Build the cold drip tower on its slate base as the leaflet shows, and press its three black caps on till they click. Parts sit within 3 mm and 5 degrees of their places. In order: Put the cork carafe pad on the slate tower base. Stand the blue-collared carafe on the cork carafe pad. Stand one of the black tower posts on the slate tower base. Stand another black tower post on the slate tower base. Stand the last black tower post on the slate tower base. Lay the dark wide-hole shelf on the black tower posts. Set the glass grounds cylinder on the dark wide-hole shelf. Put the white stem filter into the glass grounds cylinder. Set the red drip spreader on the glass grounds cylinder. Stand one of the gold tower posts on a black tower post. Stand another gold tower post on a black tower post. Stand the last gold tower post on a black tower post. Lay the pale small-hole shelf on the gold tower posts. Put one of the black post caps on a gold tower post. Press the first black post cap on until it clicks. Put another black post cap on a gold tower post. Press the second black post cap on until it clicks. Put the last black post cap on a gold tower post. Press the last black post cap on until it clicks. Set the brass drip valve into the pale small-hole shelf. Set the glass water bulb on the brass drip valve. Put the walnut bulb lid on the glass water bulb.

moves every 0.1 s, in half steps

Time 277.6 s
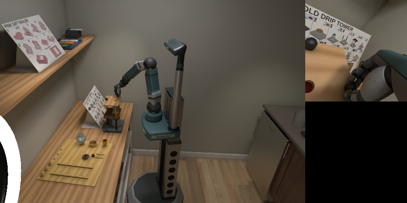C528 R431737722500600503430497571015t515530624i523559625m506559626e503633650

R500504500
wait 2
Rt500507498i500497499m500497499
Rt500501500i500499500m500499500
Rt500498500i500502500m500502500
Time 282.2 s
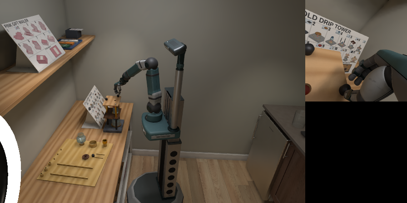C528 R431731722500600503430497571021t515529624i524564626m507565626e505633648

R500496500t500499500
hold
hold
R497482492500498500500
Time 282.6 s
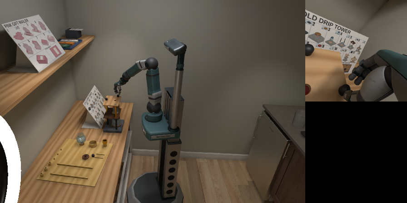C528 R431731722500600503430498571022t515529624i524565626m507566626e506633647

R494470479500496500500t500495500i500505500m500505500
R486480445500488500500t500493500i500507500m500507500
R478500411500480500500
R472512393499476498500
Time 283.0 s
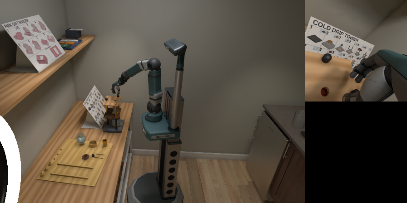C528 R428727711499600503424497565034t515523624i524571626m507572626e510632642

R470514390497474500500
R470516390497474500500
R469520388498472501500
R469524388498472501500
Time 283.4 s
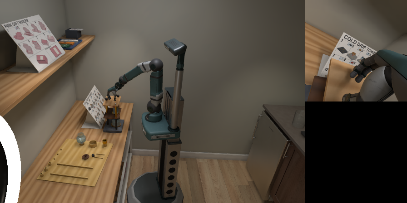C528 R423731689499600503413498549036t515522624i524572626m507573626e514632638

R469530388497470500500
R469534388497470500500
R470538390497470500500
R471540392497470500500
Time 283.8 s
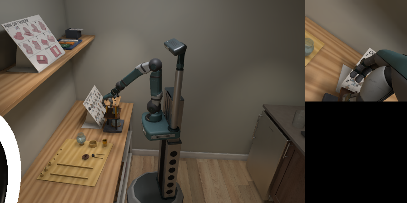C528 R416738665499600502404499527036t515522624i524572626m507573626e513632639

R473542390498470501500
R473546390498472501500
R472550393497472500500
R472554396497474500500
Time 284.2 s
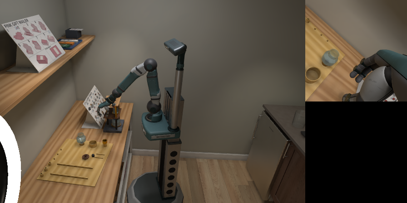C528 R411748644499600502400499507036t515522624i524572626m507573626e503632640

R474560399498474501500
R477564402498476501500
R478568404497478500500
R479574408499478498500
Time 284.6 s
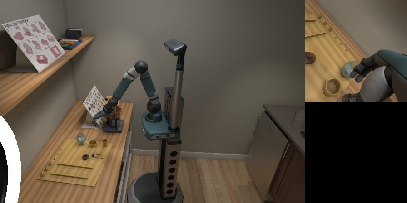C528 R406761625500600501400500490036t515522624i524572626m507573626e487636637

R480578413500480500500
R480582417498482501500
R482582419498484501500
R481584422498484501500
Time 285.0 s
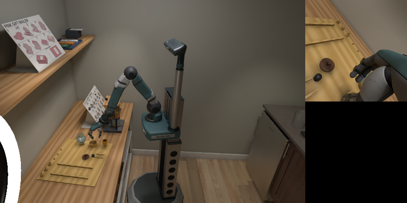C528 R402778609500600501403500477036t515522624i524572626m507573626e469645629

R482584423498484501500
R483580428498486501500
R486572438498488501500
R492560459500492500500
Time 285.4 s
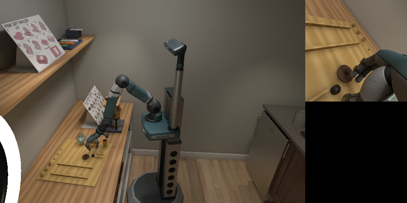C528 R398794596500600501405500468036t515522624i524572626m507573626e455658620

R497544480
R500524493
hold
hold
hold
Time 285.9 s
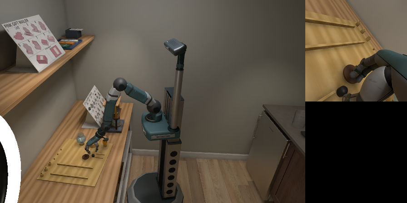C528 R398799594500600500406500467036t515522624i524572626m507573626e452663617

R500512500
R500526500
R500534500500502500500
R500534500
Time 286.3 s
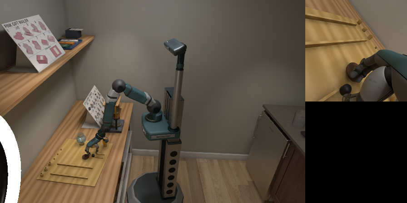C528 R398803594500600500406500467036t515522624i524572626m507573626e449666616

R501528502
R500522500500500500500
R500512500
R500506500
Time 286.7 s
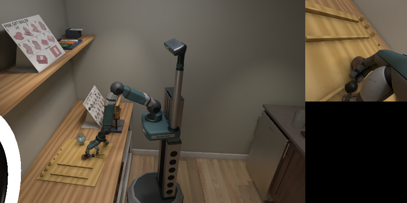C528 R398808594500600500405500467035t515522624i524572626m506572625e446670615

hold
Rt500506500i500493499m500495500
hold
Rt500505500i500494500m500495500
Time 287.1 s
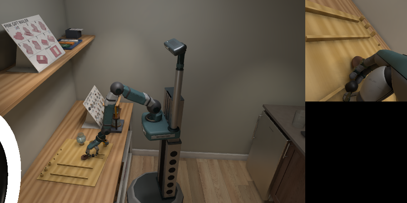C528 R398808594500600500405500467027t515526624i524567625m506568625e446671615

Rt500504500i500496500m500495500
Rt500504500i500495500m500495500
Rt500504500i500495500m500495500
Rt500504500i500495500m500495500
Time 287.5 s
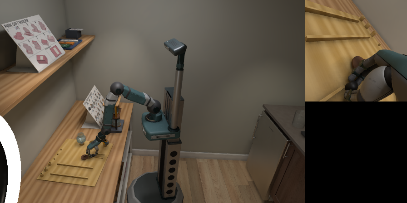C528 R398808594500600500405500467018t515530624i524562625m506563626e446671615

Rt500501500i499499500m500499500
Rt500505498i499498499m500498498
Rt501510497i499497499m500496498
Rt501513496i499495498m500494497
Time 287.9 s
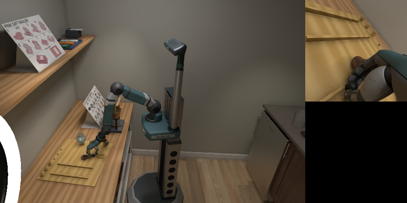C528 R398808594500600500405500467016t515531624i524560625m507562625e446671615

hold
Ri499494498m499494498
hold
hold
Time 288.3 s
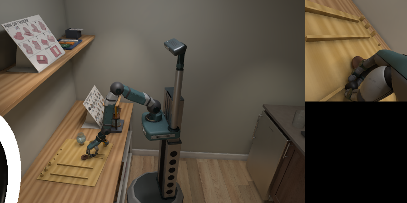C528 R398808594500600500405500467015t515532624i524560625m506562625e446671615

R502478506
R505454514500504500500
R514434539500508500500
R522426563500512500500
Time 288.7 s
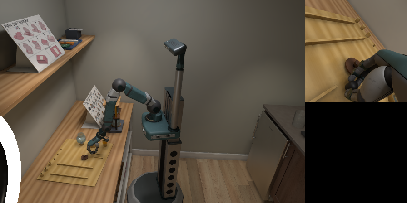C528 R399800598500600500405500470015t515532624i524560625m506561625e451663619

R528422577500516500500
R529422578500518500500
R527422580500518500500
R527422580502518499500
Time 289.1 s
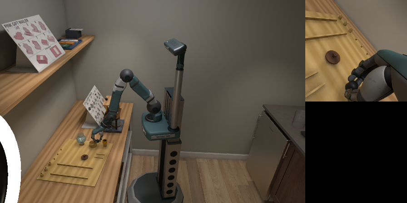C528 R405783614499600499402499482015t515532624i524560625m506561625e464648629

R527422582502518499500
R527422582502520499500
R527422582502522499500
R527422582502522499500
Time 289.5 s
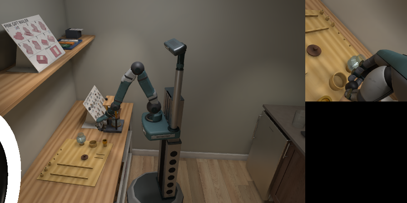C528 R411769628499600499400499494015t515532624i524560625m506561625e483637637

R528422584502522499500
R528422584502524499500
R526424585500524500500
R528426587502526499500
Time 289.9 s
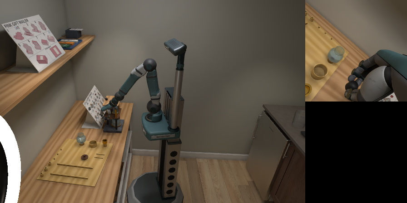C528 R417750646499600499401499513015t515532624i524560625m506561625e505632640

R531430592502526499500
R532434596502528499500
R533442600502530499500t500511497
R534448602502532499500
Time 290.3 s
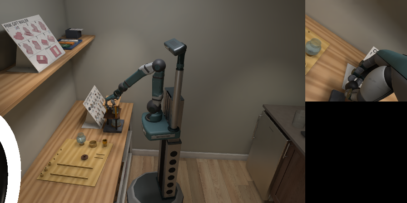C528 R424737665499600499405500533015t515532624i524560625m506561625e520632636

R534454599502530499500
R533464590502528499500
R523488568502520499500
R514510542502510499500
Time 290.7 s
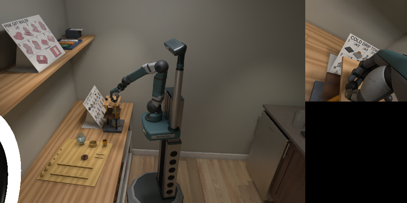C528 R430730681499600499413500550015t515532624i524560625m506562625e523633633

R507514522502504499500
hold
hold
hold
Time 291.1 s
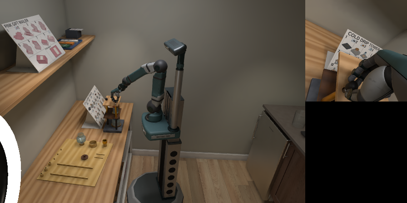C528 R431732684500600500414500551015t515532624i524560625m506562625e522632634

hold
hold
R498500501498502501500
R498502501500504503500
R500506503501504504500
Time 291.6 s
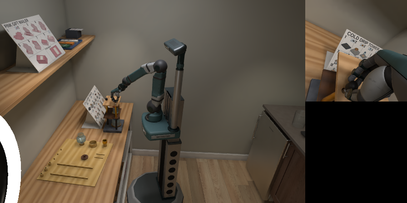C528 R430732684499600500415499552015t515532624i524560625m506562625e522632634

R500508503501504504500
R498508501500504503500
R498510501
R500512500
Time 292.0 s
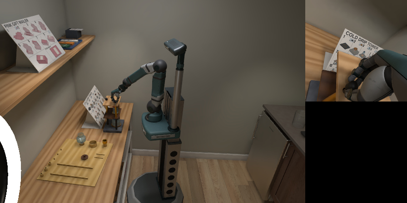C528 R430734684497600499416497554015t515532624i524560625m506562625e521632634

R500512500
R500510500
R500510500500500500500
R500512500
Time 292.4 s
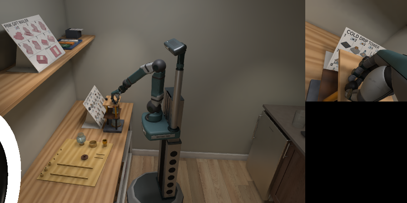C528 R430736684497600499416498554015t514532624i524560625m506562625e519632635

R500512500
R500508500
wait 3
R500500500
hold
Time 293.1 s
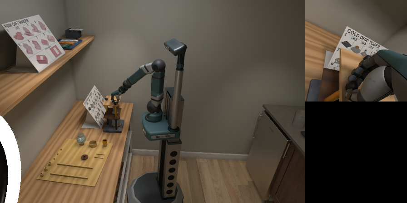C528 R430737684497600499416497554015t514531624i524560625m506562625e518632636

hold
hold
R500500500
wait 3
Rt500507498i499496499m500496498
R500502500t500502500i500499500m500499500
R498504501t500499500i500501500m500501500
Rt500497500i500503500m500503500
hold
hold
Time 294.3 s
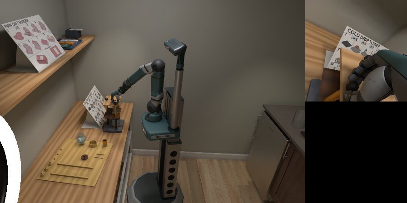C528 R430738685497600499416498554021t514528624i524563625m506565625e518632636

Rt501500500i500502500m500501500
R500496500i500502500
R500490500
R502478499500496497500
R502470499501494494500t500505500i500495500m500495500
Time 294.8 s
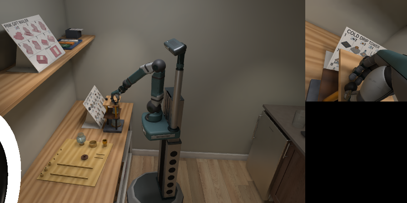C528 R430736685497600500416498554022t515528624i524565625m506565625e519632635

R500474500501496494500
R498484501i500495500m500495500
R500492500t500504500i500495500m500495500
R500496500
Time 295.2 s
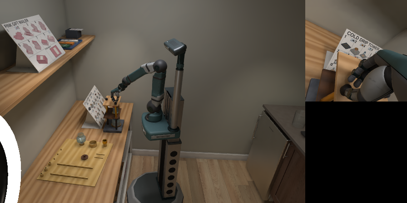C528 R431731684500600500414500552011t515534624i524559626m506559625e521632634

Ri500499500m501500500
Rt501509497i499495498m500495498
Rt500501500i500499500m500499500
R500502500t501507498i499496499m500496498
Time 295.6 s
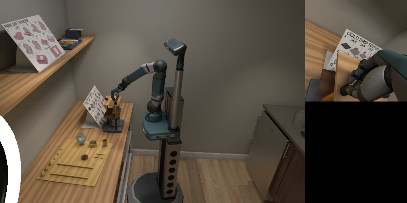C528 R430731685500600500415500552000t516540623i524555625m506555625e521632634

Rt501513495i498493498m500493497
Rt499498501i500502500m500502501
R500502500i501504501
R500506500
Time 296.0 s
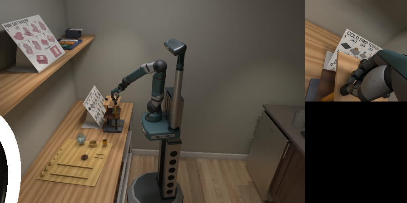C528 R430732685500600500415500552000t515540623i523555625m506555625e521632634

R500510500t500497501
R500514500
R502518499
R502524499
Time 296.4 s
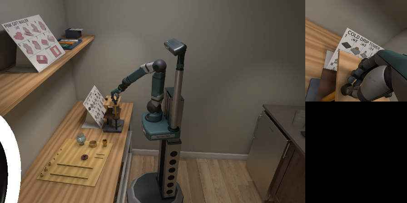C528 R430733685500600500415500552005t515538624i524557625m506558626e520632635

R500532497
R499536498
Rt500498501m500496498
R502534499i500498499
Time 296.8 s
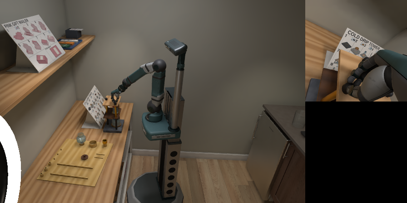C528 R430734685499600500415499552005t515539623i524558626m506560626e519632635

Rt501504499i499495498m500493497
Rt502511496i498492497m499489495
R499534498t503520492i497488496m499486493
R499532498t504525489i497485494m499483491
R499526498t504527487i497484493m499481490
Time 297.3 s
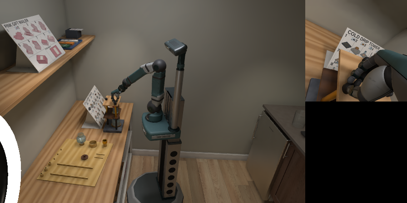C528 R431734685499600500415499552004t515540622i524556625m506560626e519632635

R499518498t504527488m499482491
R499506498t503518493i497491496m500487493
R500496497t503499500i499502500m501497497
R500484500t502488502i500509500m501504498
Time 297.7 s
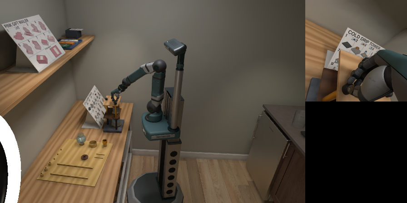C528 R431734684500600500415500552001t514541622i524555624m505560626e520632635

R500478500t501486502i501512501m501506499
Ri500509501
R499494498t500495501i499503501
hold
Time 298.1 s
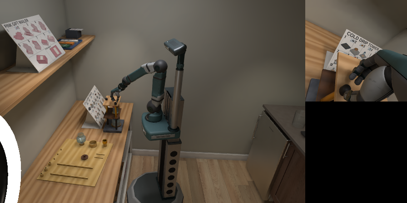C528 R430731684500600500414500552023t515528624i524566626m506566625e522632634

R500500500
R499498498t500501500
R497484492500498500500
R493474478500492500500t500494500i500506500m500506501
R485490444500482500500t500484500i500516500m500515501
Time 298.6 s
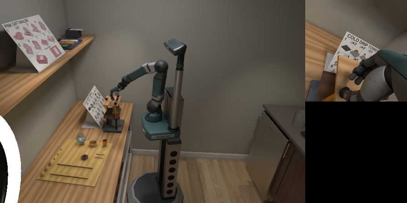C528 R430728682500600500413500550025t515527625i523567626m506567625e524633633

R477516412500472500500m500514500
R472534399500468500500
R472542396498468501500
R472548396498470501500
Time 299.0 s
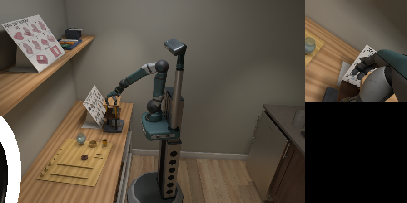C528 R425733664500600501405500530054t515513625i523581626m506581625e524632635

R473552398497470500500
R472554399497470500500
R473556398498470501500
R477564402498472501500
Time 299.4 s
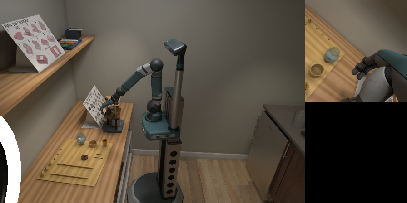C528 R419744644500600501400500509054t515512624i523581626m506581625e513632639

R478574411498476501500
R482588429498482501500
R486598445498486501500
R495606466
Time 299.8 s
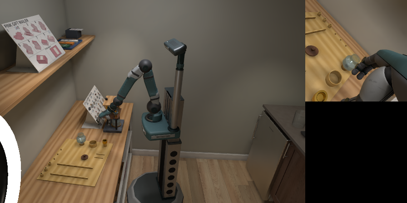C528 R415761630500600500400500495054t515512624i523582626m506581625e492635637

R500610483500496500500
R501606494
R500594497
R500568497
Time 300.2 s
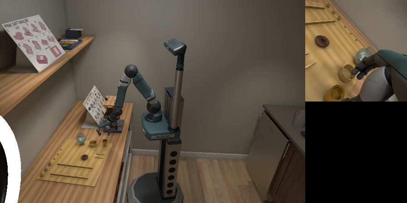C528 R415783628500600500400500493054t515512624i523582626m506581625e467646635

R502544499
R502520499
R500506500
hold
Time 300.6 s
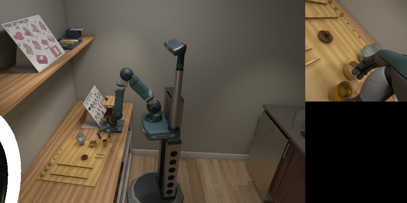C528 R415789628500600500400500493054t515512624i523582626m506581625e461650635

hold
R501520502500502500500
R501538502
R501544502
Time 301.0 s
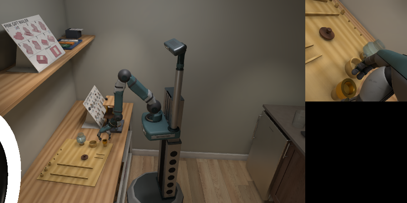C528 R415794628500600500400500493054t515512624i523582626m506581625e457653635

R500536500500500500500
R500520500
R500508500
hold
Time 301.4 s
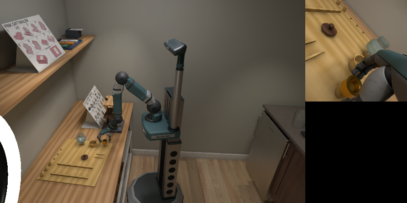C528 R415798628500600500400500493054t515512624i523582626m506581625e453658634

Rt500506500i500495500m500495500
hold
Ri500495500m500495500
Rt500504500i500494500m500495500
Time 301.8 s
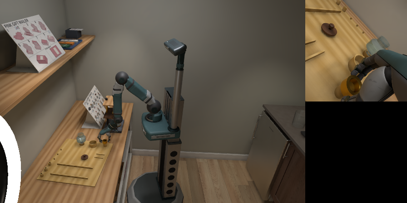C528 R415798628500600500400500493043t515518625i523576626m506576625e453658634

Rt500504500i500494500m500495500
Rt500504500i500493500m500495500
Rt500504500i500493500m500495500
Rt500505500i500498499m500500501
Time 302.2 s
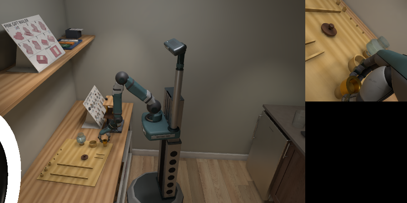C528 R415798628500600500400500493035t515521625i524570626m506571626e453658634

Rt500504499i500496499m500498499
Rt501511497i499493498m500495498
Rt501518495i499489497m500491496
Rt501519495i499488497m500491497
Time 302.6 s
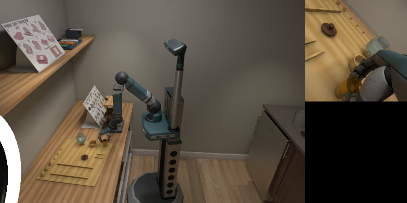C528 R415798628500600500400500493032t515523624i524569625m507570625e453658634

Rm499490497
hold
Rt502519495
Rm500491497
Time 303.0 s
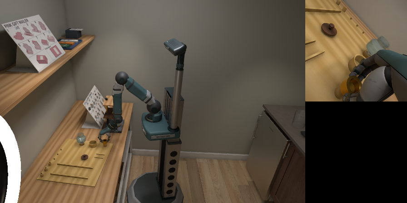C528 R415798628500600500400500493031t515523624i525569625m506570625e453658634

hold
hold
R501478502
R501454502
R503436500
